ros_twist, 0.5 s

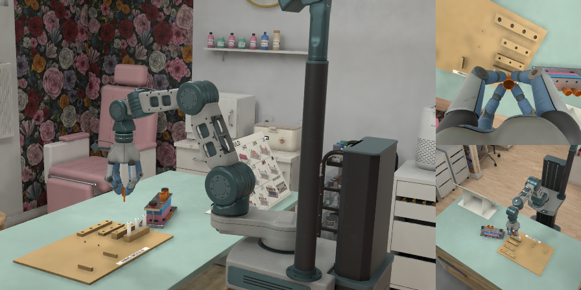R 619 37 1017, 0 0 -100, -35 -94 0, 20, tips 0 -19 156, 20 0 157, 0 20 156, -19 0 157. Base. Camera -502 1385 1522, 49 -85 -20, -86 -50 3

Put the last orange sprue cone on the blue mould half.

twist: {linear: {x: -0.008, y: -0.226, z: 0.005}, angular: {x: 0.00, y: -0.01, z: -0.08}}
gripper: {position: 0.005}
thumb: {thumb_x: 0.000, thumb_y: 0.000, thumb_z: 0.000}
index: {index_x: 0.000, index_y: 0.000, index_z: 0.000}
middle: {middle_x: 0.000, middle_y: 0.000, middle_z: 0.000}
ring: {ring_x: 0.000, ring_y: 0.000, ring_z: 0.000}
cmd_vel: {linear: {x: 0.000, y: 0.000}, angular: {z: 0.000}}
